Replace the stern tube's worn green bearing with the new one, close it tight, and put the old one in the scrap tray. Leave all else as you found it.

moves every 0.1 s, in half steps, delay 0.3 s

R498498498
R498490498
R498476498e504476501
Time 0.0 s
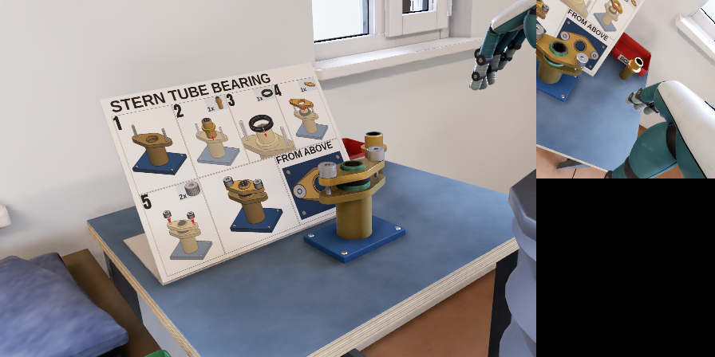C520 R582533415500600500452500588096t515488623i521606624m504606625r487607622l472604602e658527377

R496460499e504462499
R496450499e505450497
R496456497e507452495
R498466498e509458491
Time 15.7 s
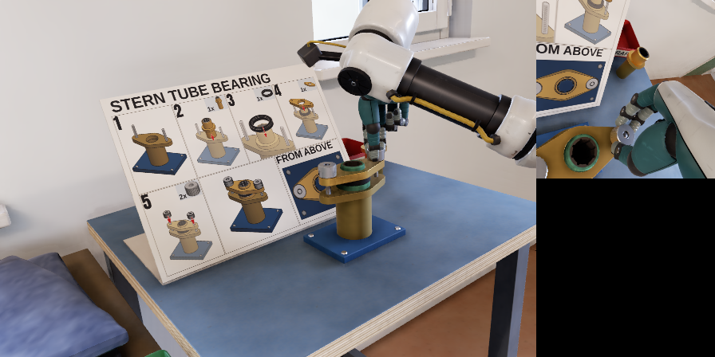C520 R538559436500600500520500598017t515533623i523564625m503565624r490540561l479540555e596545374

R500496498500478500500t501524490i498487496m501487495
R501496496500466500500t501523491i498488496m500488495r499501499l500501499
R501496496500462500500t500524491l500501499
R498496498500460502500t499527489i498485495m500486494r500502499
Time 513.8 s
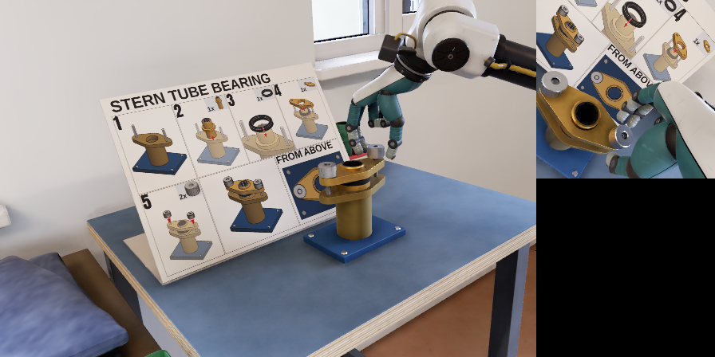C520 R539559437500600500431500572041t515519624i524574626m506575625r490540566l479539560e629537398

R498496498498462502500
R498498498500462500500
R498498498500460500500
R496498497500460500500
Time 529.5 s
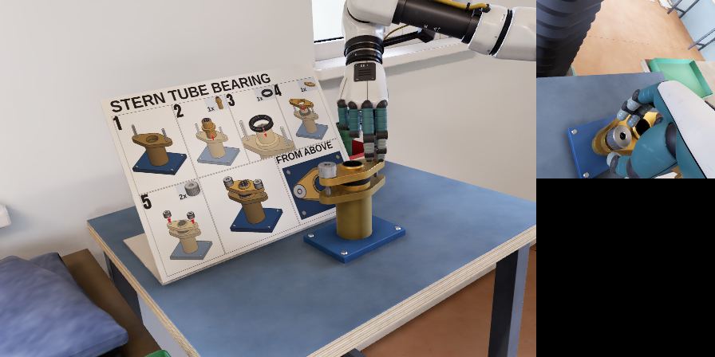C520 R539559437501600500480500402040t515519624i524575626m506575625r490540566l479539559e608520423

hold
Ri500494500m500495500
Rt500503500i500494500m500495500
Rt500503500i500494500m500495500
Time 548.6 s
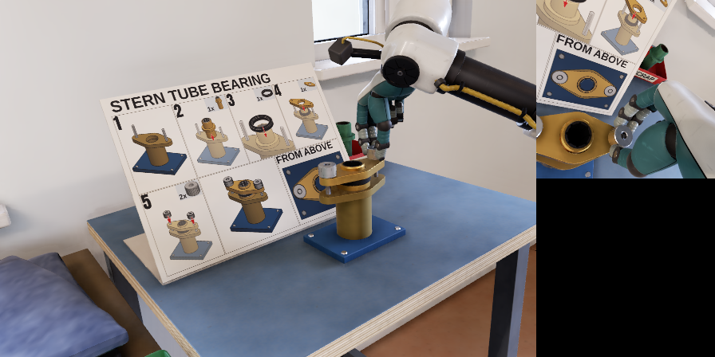C520 R539559437499600500481500598019t515529624i525563626m506563625r490543556l478542551e609544381

R499496496498530500500
hold
R498498498500504498500t502516495i497489496
hold
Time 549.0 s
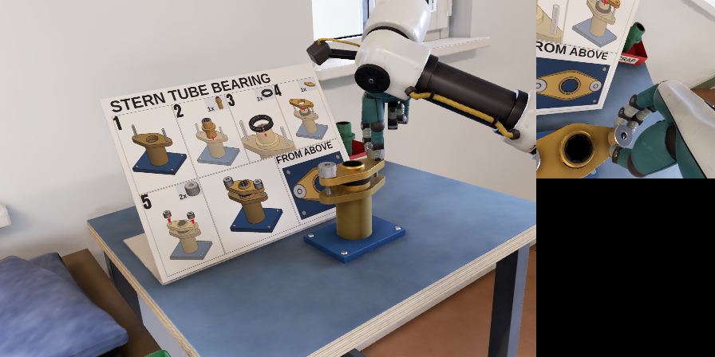C520 R539559437499600500513500599019t516529624i525563626m506563625r490543556l478542551e601544377

hold
hold
Rt501508498i499494499m500496499
Rt501500500i501500500m500499500
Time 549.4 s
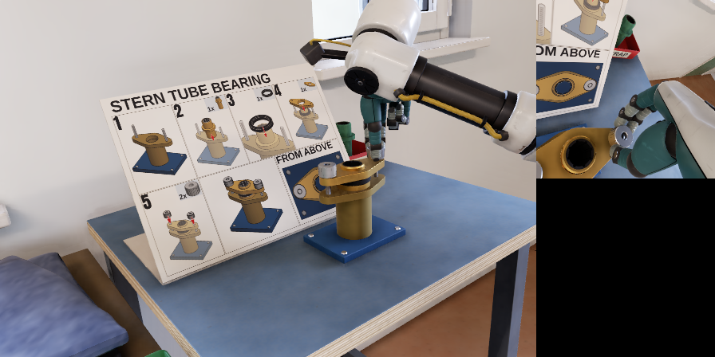C520 R539559437499600500520500598019t515529624i524563626m506563625r490543556l478542551e599543377

Rt500498500i500502500m500502500
Rt500496500i500504500m500504500
Rt500491500i500511500m500510500r500499502l500499501
Rt500493500i500510499m500510500r500500504l500500503
Ri500506499m500506500r500499504l500499503
R500496498i500501500m500501500r500497504l501498506
Rr500497504
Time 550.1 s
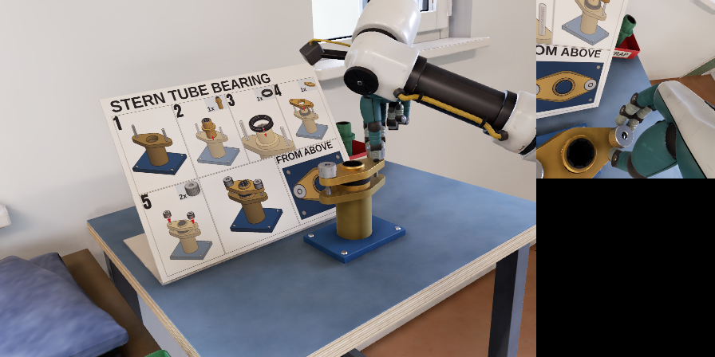C520 R539559437500600500520500598031t515523624i524569626m506569625r490543556l478542551e599543377

Rr500499505l500500503
Rl500500502
hold
hold
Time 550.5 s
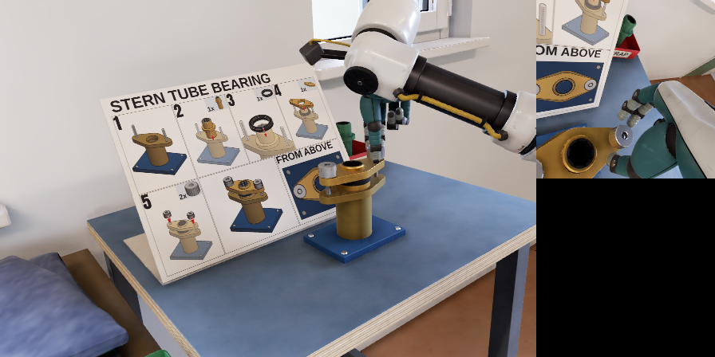C520 R539559437500600500520500598041t515519624i524575625m506575625r490540562l478540556e598543377

R500498498500484500500
R500498498500468500500
R502498498500462500500
R503496496500460500500
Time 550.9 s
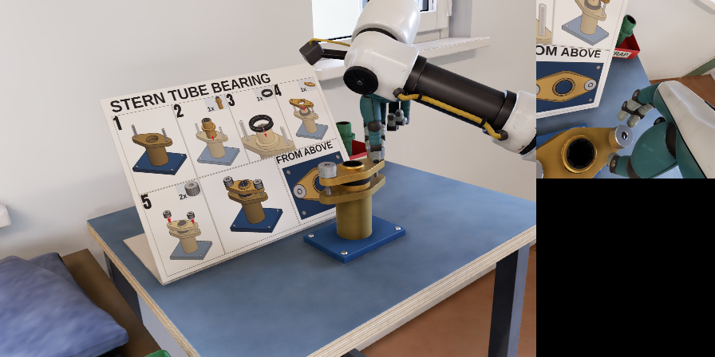C520 R539559437500600500520500598040t515519624i524575626m506574625r490540566l478539559e598543377

R501496496500460500500
R498496498500462502500
R500498498500462502500
R500498498500460500500
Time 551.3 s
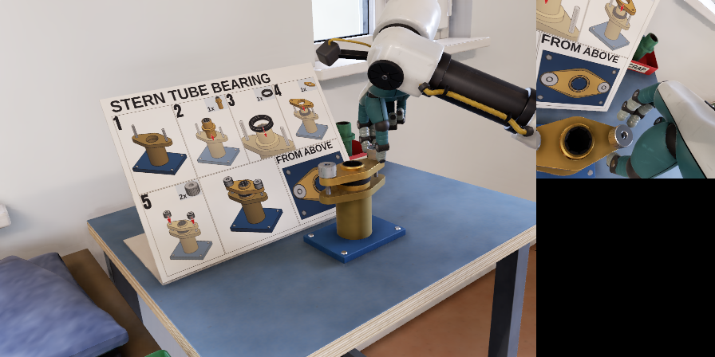C520 R539559437500600500491500600040t515519624i524575626m506574625r490540566l478539559e606544379

R498498498500460500500
R498498498500462500500
R500498498500462500500
R498496500500460502500
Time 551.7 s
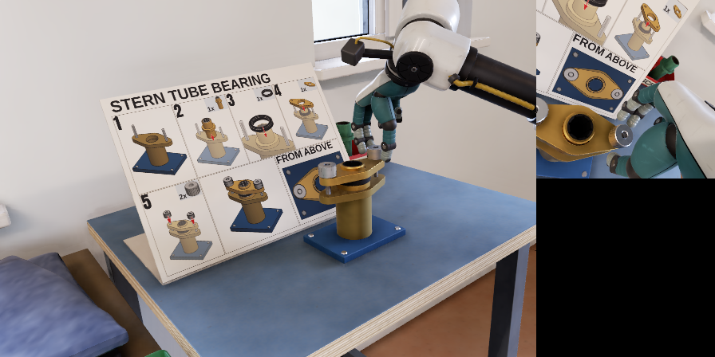C520 R539559437500600500463500593040t515519624i524575626m506574625r490540566l478539559e615543384

R498496500500460500500
R500496498500460500500
R501496496500460500500
R499496496500462502500
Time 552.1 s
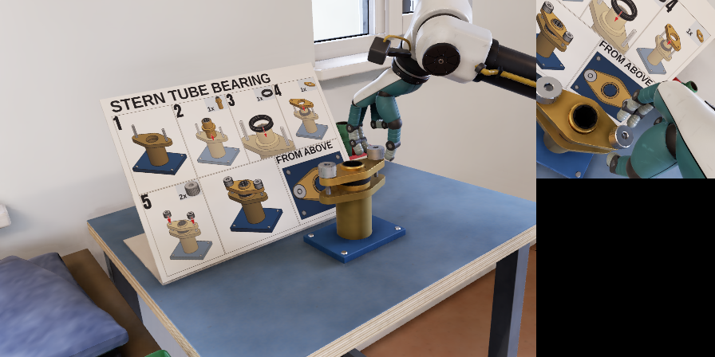C520 R539559437500600500438500579040t515519624i524575626m506574625r490540566l478539559e624540393

R498498498500462502500
R498498500500462500500
R498498500498462500500
R498498498498462500500
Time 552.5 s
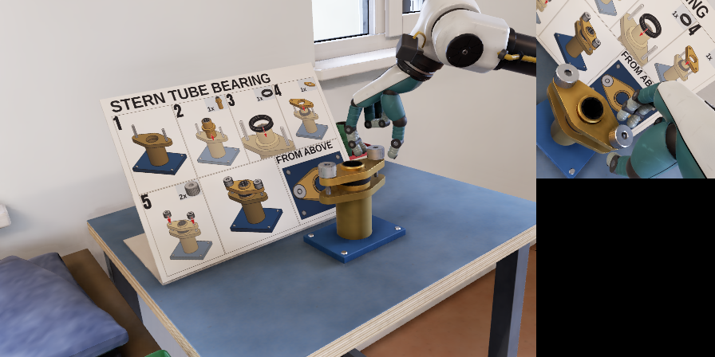C520 R539559437500600500419500558040t515519624i524575626m506574625r490540566l478539559e634532404

R498498498500460500500
R498498498500460500500
R498498498500462500500
R496496497500462502500
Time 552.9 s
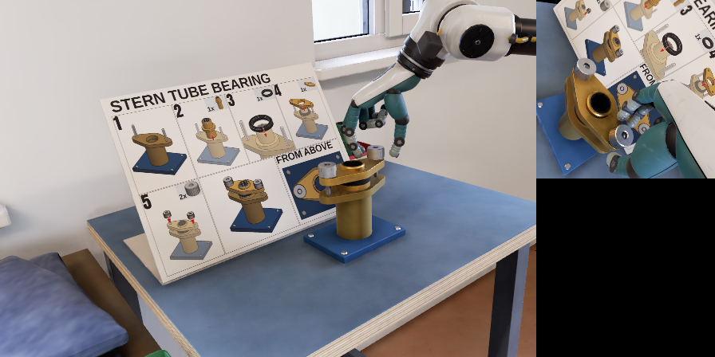C520 R539559437501600499406501533040t515519624i524575626m506574625r490540566l478539559e641521416

R496496499500462502500
R498498500500460500500
R498498500500460500500
R498498498500462500500
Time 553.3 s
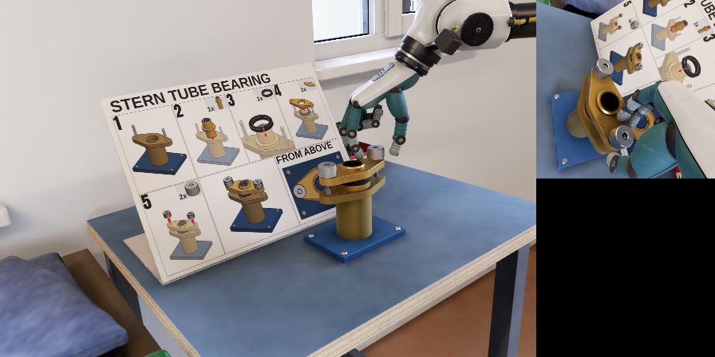C520 R539559437500600500400500509040t515519624i524575626m506574625r490540566l478539559e643509425

R498496498500462500500
R498498498498460500500
R498496498498460500500
R498498498500462500500
